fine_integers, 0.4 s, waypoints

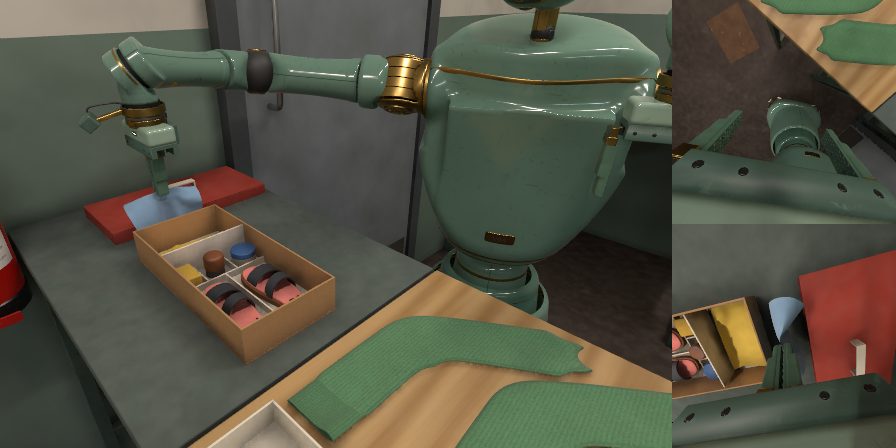R 458 -603 106, 0 0 -100, -42 -91 0, 2. L 370 161 183, 0 0 -100, 0 -100 0, 110. Base. Camera 1007 -47 414, -82 -32 -47, -36 93 0
45781,-60298,10621,-30690,6676,57,170,37004,16135,18286,-31408,-30,20,11000,0,0,0

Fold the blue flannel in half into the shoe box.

46906,-58135,9857,-30680,6661,58,0,36997,16142,18282,-31411,-30,13,11000,3,-4,0
